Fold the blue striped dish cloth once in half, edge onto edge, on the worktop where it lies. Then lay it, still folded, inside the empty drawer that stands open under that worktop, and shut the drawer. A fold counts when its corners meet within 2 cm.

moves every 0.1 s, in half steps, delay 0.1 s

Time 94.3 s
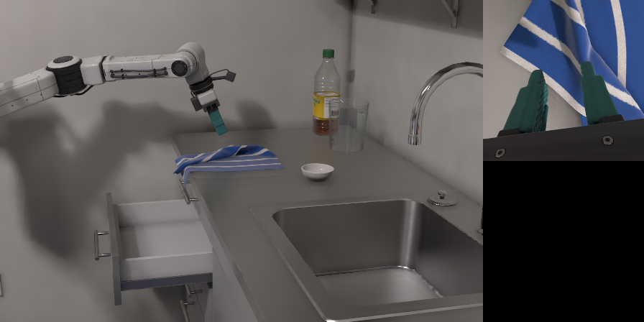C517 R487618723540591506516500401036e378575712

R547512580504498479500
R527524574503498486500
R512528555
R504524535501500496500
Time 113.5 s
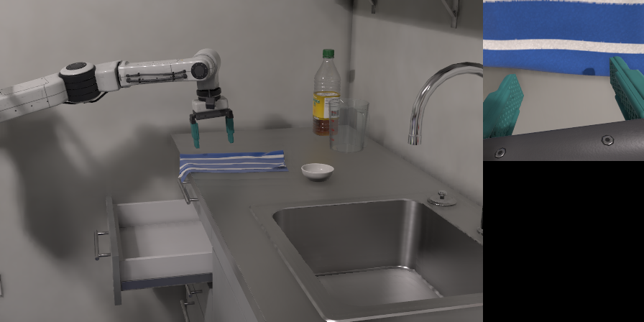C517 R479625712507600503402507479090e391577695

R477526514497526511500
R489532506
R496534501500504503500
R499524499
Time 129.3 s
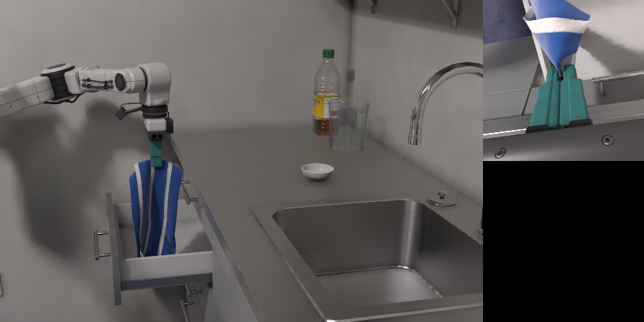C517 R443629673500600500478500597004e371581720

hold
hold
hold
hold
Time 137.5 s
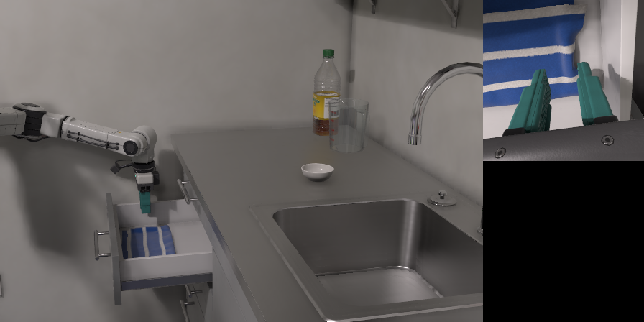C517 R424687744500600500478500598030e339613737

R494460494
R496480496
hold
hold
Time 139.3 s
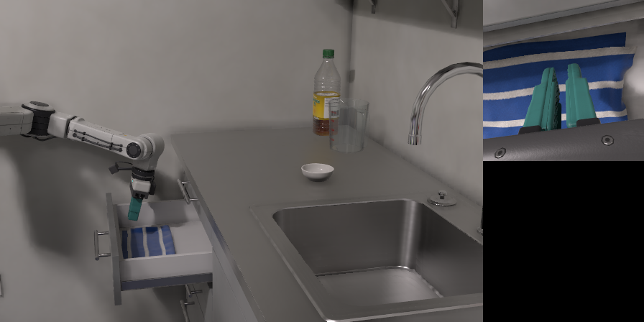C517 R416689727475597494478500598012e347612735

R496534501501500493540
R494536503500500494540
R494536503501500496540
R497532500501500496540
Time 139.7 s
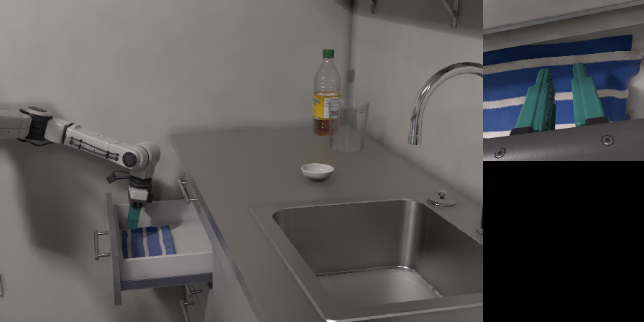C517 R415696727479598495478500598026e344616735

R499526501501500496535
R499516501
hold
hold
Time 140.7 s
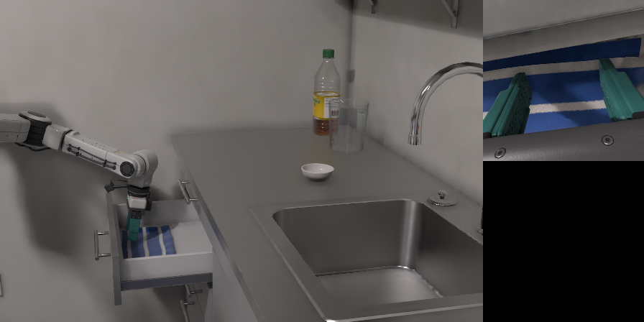C517 R414702727481598496478500598070e343620735

R500510500
R500510500
R500512500
R500512500
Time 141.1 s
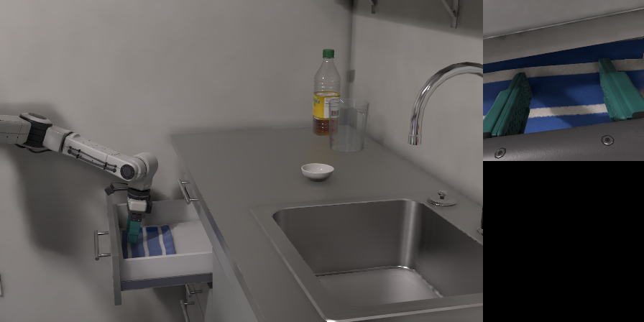C517 R414705727481598496478500598070e343621734

R500512500
R500500500
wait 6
R501502499
R509502494500500497500
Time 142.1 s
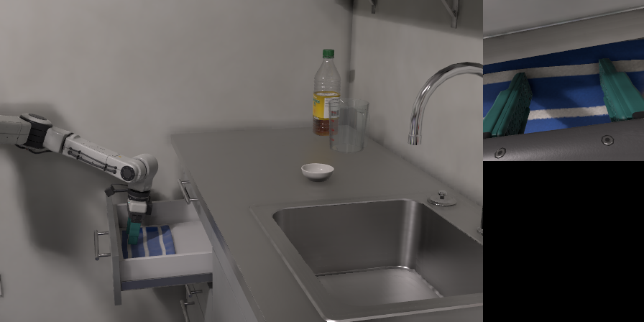C517 R414706728481598496478500598070e344621734

R519502490501500496500
R530502485501500493500
R537502481501500493500
R540502481501500493500
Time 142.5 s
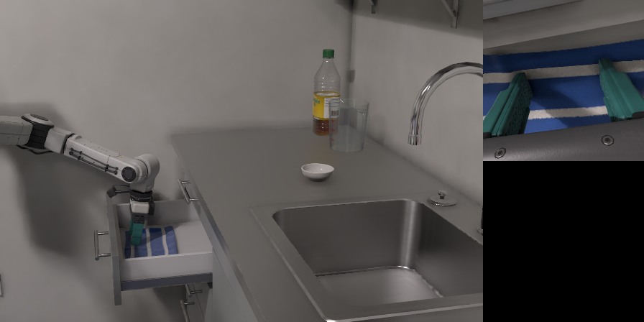C517 R418706726484599497478500598070e345622733

R540502481501500493500
R534502483501500493500
R527502488
R514502492500500497500
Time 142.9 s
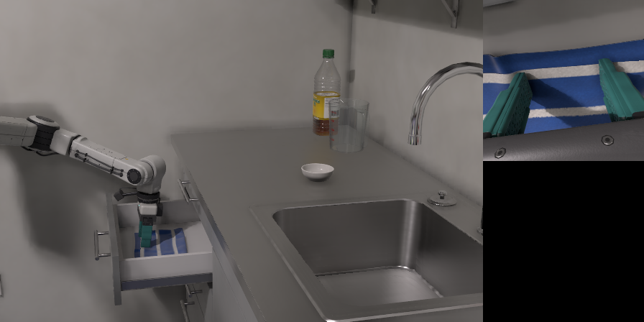C517 R426706722489599498478500597070e350622731

hold
hold
hold
R496482499
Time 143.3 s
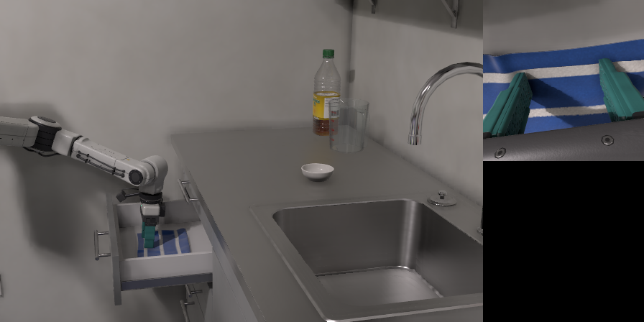C517 R428706722490599498478500597070e351622730

R493464499500498500490
R490452504504484501460
R487456510507468501460
R490474515510456502460
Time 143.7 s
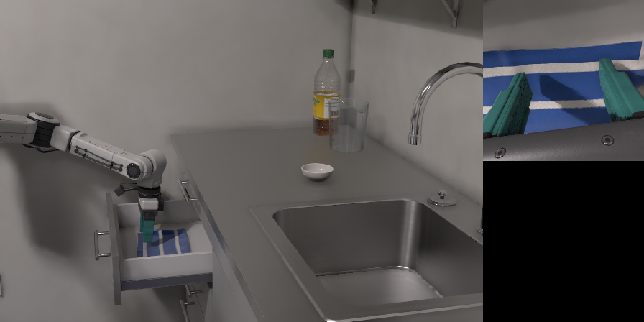C517 R426700722490599499473499596070e350619732

R494492520511448503500
R496500521513446502464e499508499
R496502521514446500500e496512499
R493504521514444500500
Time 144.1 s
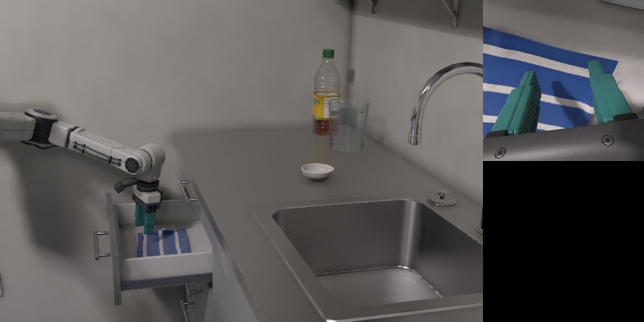C517 R425697725488599503441491581046e348618733

R493502521514444500500
R493502521513446499500
R494502520514446497500
R494502520514446497500
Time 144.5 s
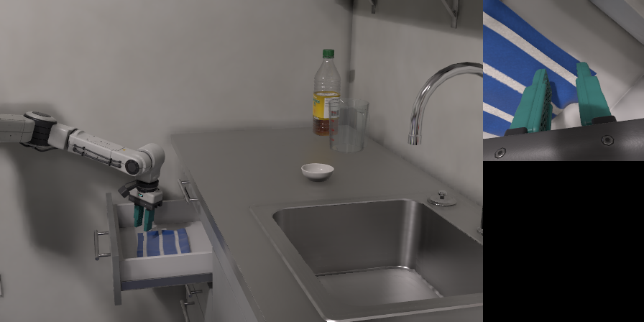C517 R423697730487599508414485549028e347619733

R494502520516446496500
R496502521516446496500
R494502520516446496500
R494502520517446495500e499518496
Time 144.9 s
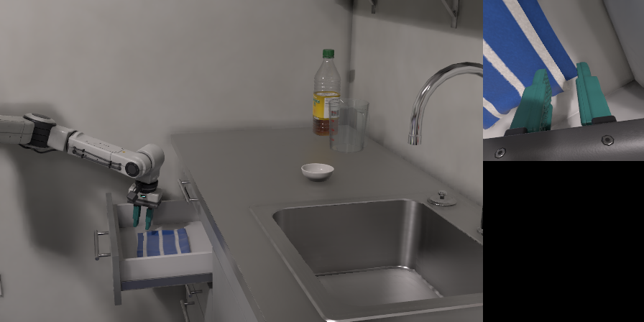C517 R422698734485598513402484510028e347621733

R494502520516446493500e494518497
R494502520516446493500
R494500523517446492500
R494502520517450492500
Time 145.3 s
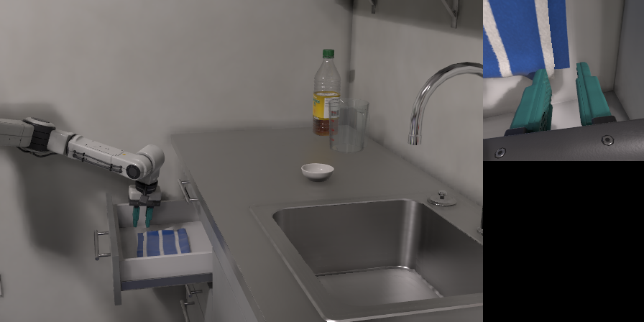C517 R421698739483597518405489469028e346624732

R496502518514456492500
R497502511510466493500
R497500508507478496500
R499500504504488499500
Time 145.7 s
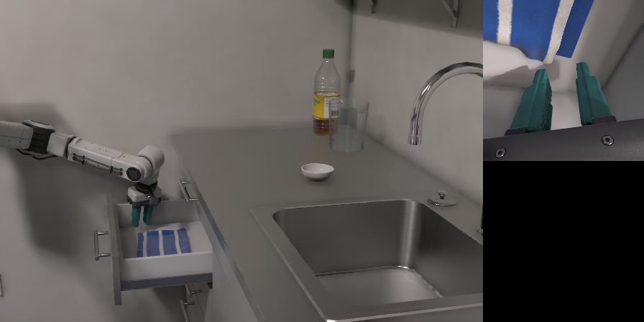C517 R420699742482596522420498440028e346626732

hold
hold
hold
R501510501500502500504
R503522503
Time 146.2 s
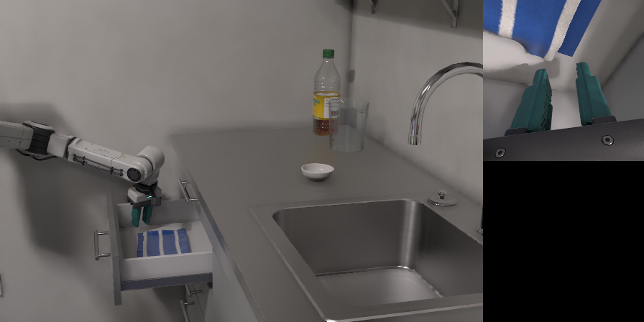C517 R419699743481596523423500436028e346626732

R503528503500500500500
R504524501
R501514501
hold
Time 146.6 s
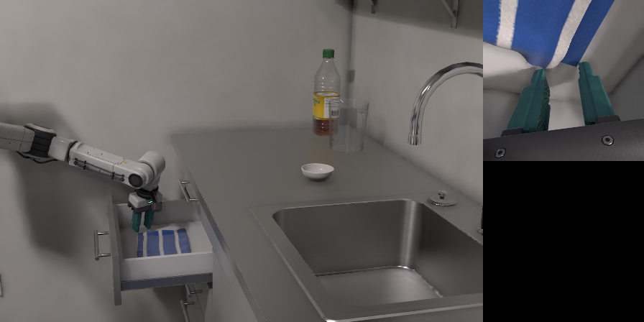C517 R420704744481596523423500436032e347628730

hold
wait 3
R500502500
R500506500
R501508499
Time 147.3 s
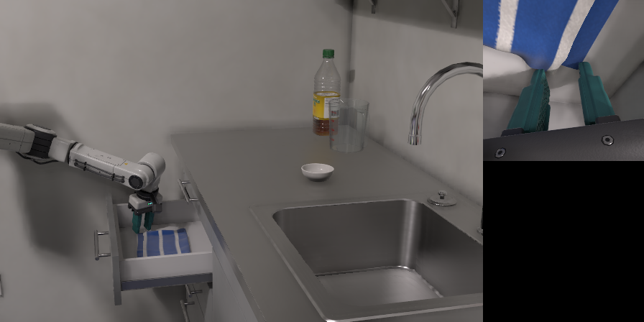C517 R420705744481596523423500436032e347628730

R500506500
hold
R499506499500500500495
R497506497
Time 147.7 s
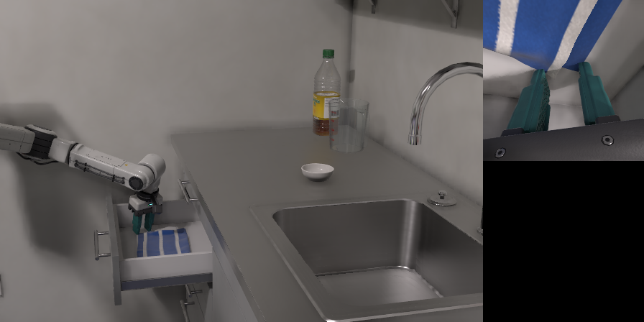C517 R420705744482596523423500436032e348629730

R496506496500500500490
R494506497
R494506497499500501497
R493506496
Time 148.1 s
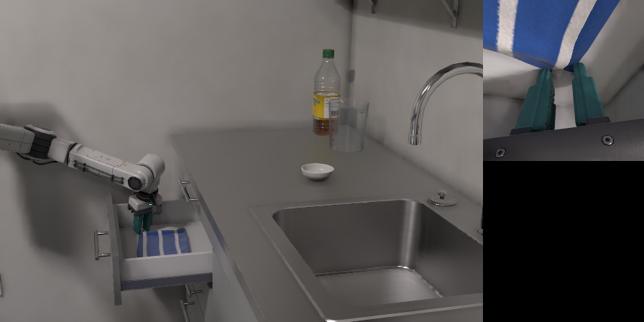C517 R420705743482596523423501436020e347629730

R493506496499500501496
R494506494
R494506494
hold
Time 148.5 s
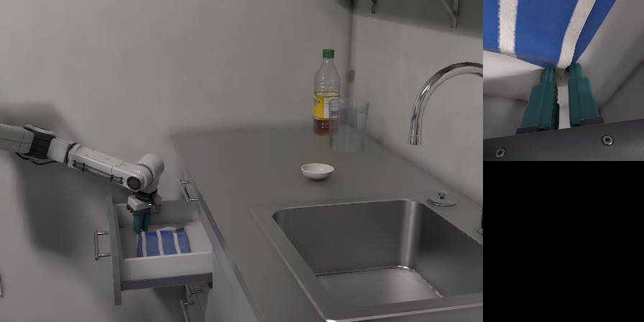C517 R419705743482596522423500436016e346629730

hold
hold
R500488500
R501470501
R504458504
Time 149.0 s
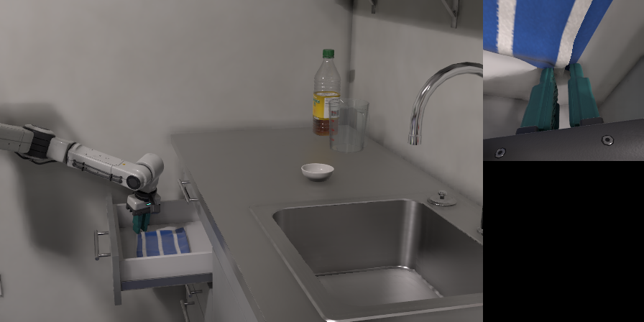C517 R419704743481596522423500436016e346629731

R506464503e500488503
R504478504
R501492501
hold
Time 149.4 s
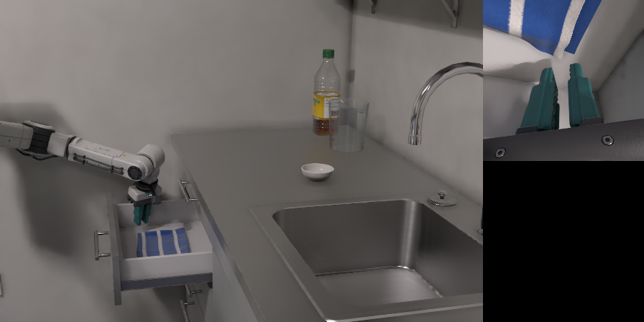C517 R420698743481596522423500436016e346626732

hold
R502498484496508501492
R505498468493520504500
R508498448487532507500
R511500434482540507500
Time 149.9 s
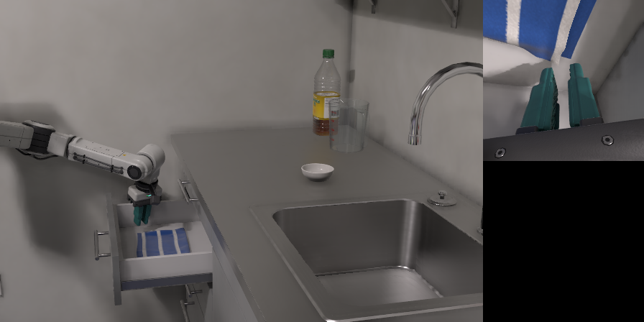C517 R420697740481596521419497442016e347625731

R511500422477546508500
R512500418477550508500
R514498417476550507500
R512498415477550505500e521506488
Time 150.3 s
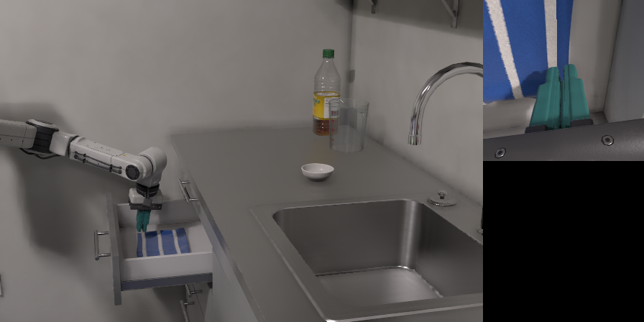C517 R423697725482597513405486472005e350624730

R512498415476550504500e520508486
R512498415476552504500e524506485
R512498418476552501500
R514498417477552500500
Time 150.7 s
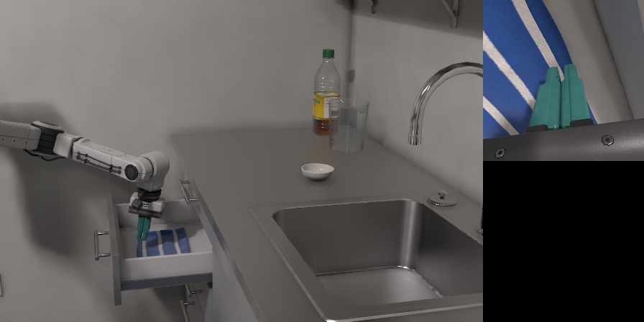C517 R426697707481598503403481512005e355625728

R514498417476550498500
R514498414476550498500
R512498418477550497500
R512498421477548494500
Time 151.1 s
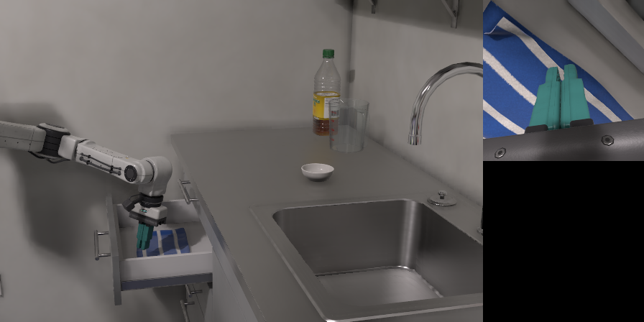C517 R429697689481598493414487550005e360626724

R509504432480540494500
R503510446486530497500
R499522465492518497500e504524484
R495532480
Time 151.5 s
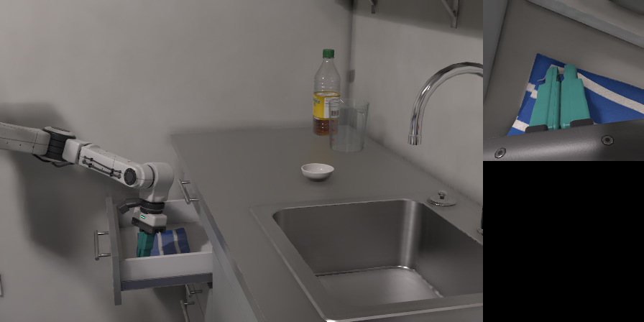C517 R431698675481597485433498574005e365628720

R493532490
R493524493500500500500
R494518494
R494514494500500500497
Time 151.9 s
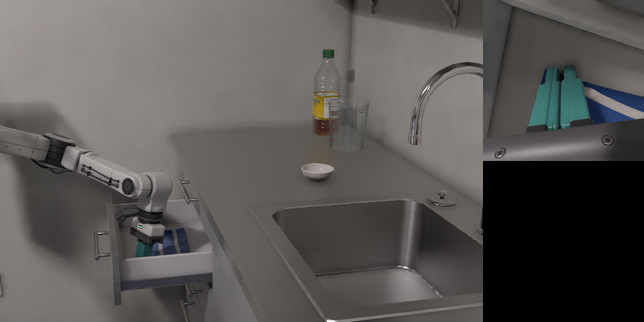C517 R429704672482597484435500576005e364632718

R497508497
hold
R499504499500500500509
hold
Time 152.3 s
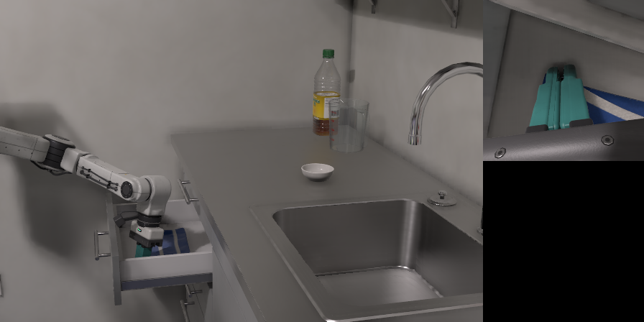C517 R429705671482597484435500576000e364633718

hold
R497502500
R497488500
R497472497
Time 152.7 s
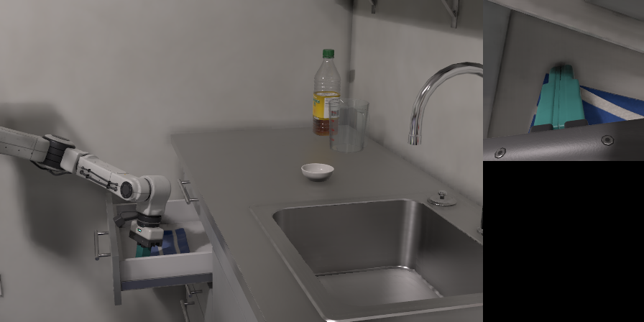C517 R429705671482597484435500576003e364633718

R494454494
R490448490
R489454489
R490466490
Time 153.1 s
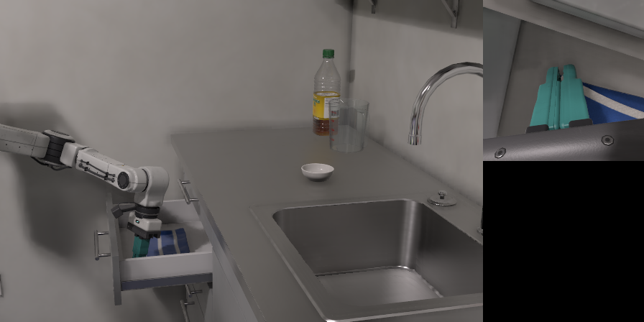C517 R428697670482597484435500576004e363629720

R494482494
hold
hold
hold
R500478500500500500508
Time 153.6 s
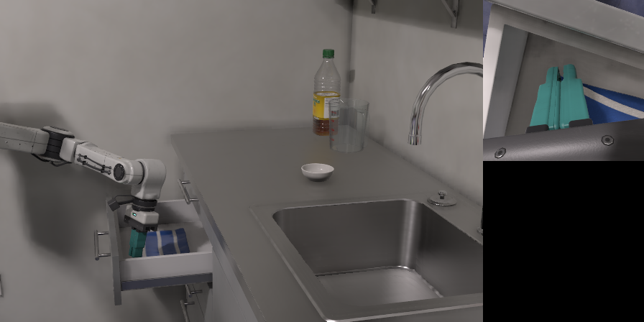C517 R426693668482597484435500576004e363627721

R499456504500502500500
R493432518503510494500
R484422532506520489500e477460531
R475428552510530485500
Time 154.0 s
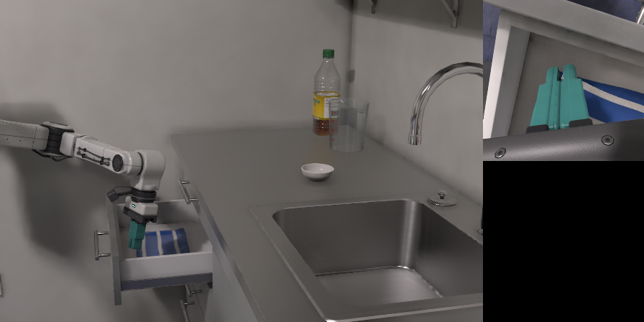C517 R426685670483597485438501578004e362623723

R472446560513536485500
R477464553510532487500
R483476537507524493500
R491488520504512496500
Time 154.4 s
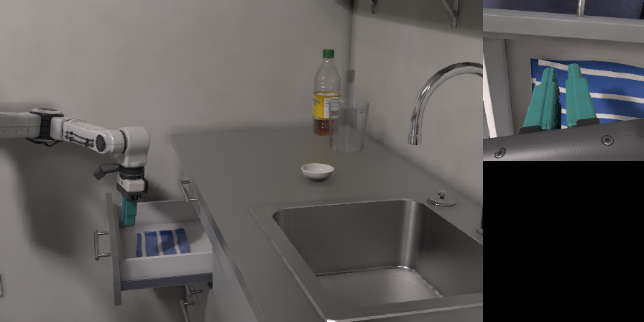C517 R421672681492600496457500590012e354615731

R497496506
hold
hold
R496500513
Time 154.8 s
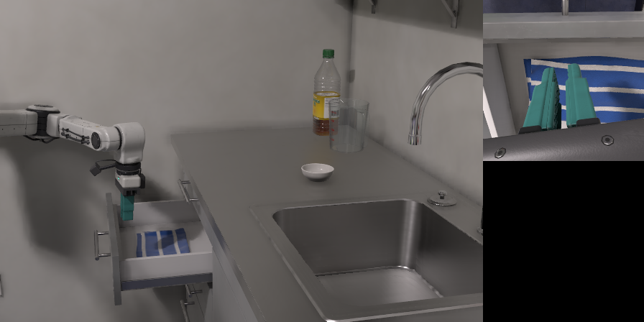C517 R419671683493600498462499592012e352613732

R490500530
R482498548
R481498558
R479500562e452502519
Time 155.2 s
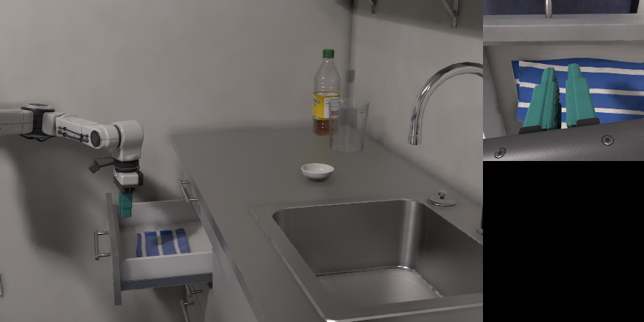C517 R417671691493600498462499592012e347613735

R478500558
R482500545
R490498532
R496500516
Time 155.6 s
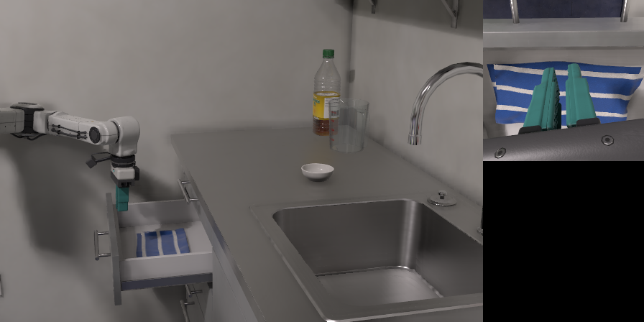C517 R413671701493600498462499592012e339613738

hold
R500500500
hold
R499500499
R486500491506504500500
R471502481511506500500
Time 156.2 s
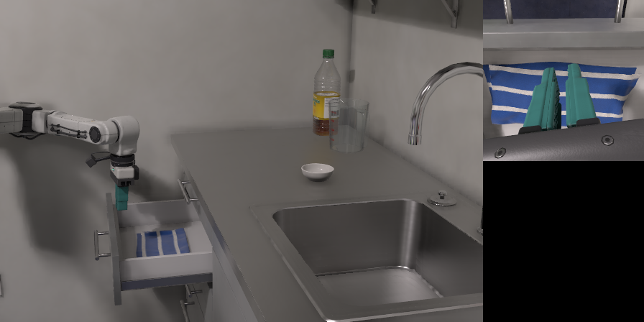C517 R412671703493600498462499592012e337612738

R452504471520510500500
R440506461525512503500
R428506455530514505500e516458502
R426510452531514503500e534446495
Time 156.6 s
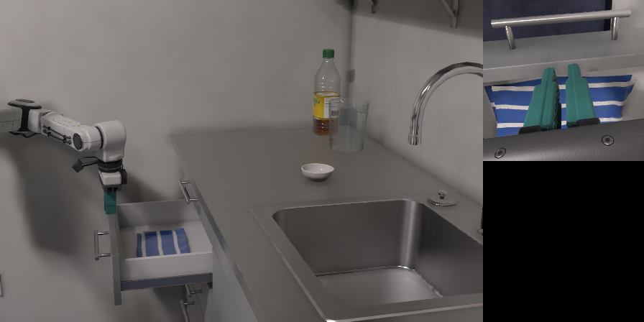C517 R403672697493599512468486594012e336610739

R428526455530514505500e551448486
R440548464525512506500e560480478
R465570478518508504500e548524478
R486586491511502503500e533556479
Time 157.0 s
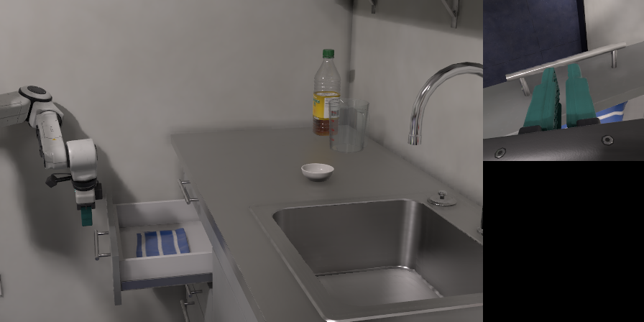C517 R389678688492594534478466591012e346601737

R499586499507500501500e523558480
R501578499504500501500e517550483
R501558499504500501500e513538487
R500540500
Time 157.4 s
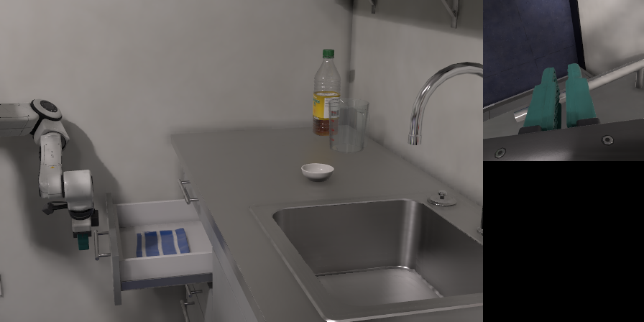C517 R387695687491591540480459589012e351612733

R500520500
hold
hold
R521498504501502493500
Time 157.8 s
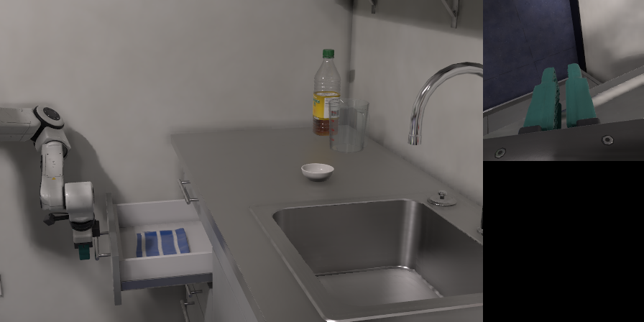C517 R387701687490591541480458588012e352616732

R544500510503504486500
R565500515504504482500
R579500518506506477500
R589500519506506475500
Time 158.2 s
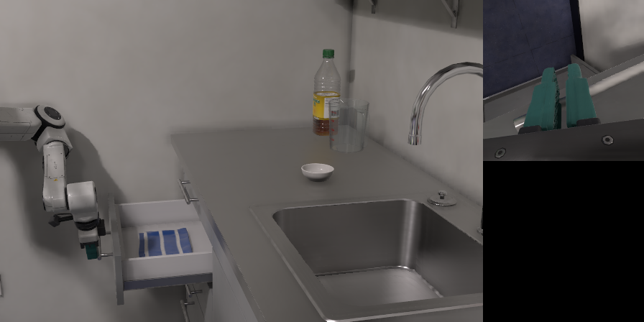C517 R395701689498590543478458588012e354615731

R587500518506506472500e511506492
R587498518506506472500e510512490
R586498519506506475500
R586496519506506475500
